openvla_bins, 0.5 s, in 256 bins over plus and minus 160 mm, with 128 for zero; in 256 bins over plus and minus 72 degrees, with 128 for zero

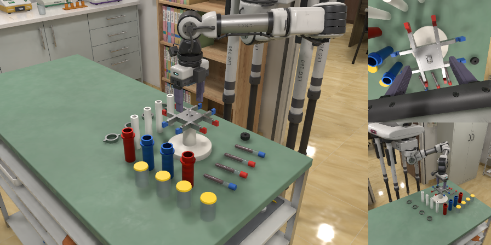R 17 -59 994, 1 87 50, 68 -37 63, 78. Base. Camera 608, 0 -87 -50

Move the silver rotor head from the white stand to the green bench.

128 157 144 127 128 128 87 128 128 128
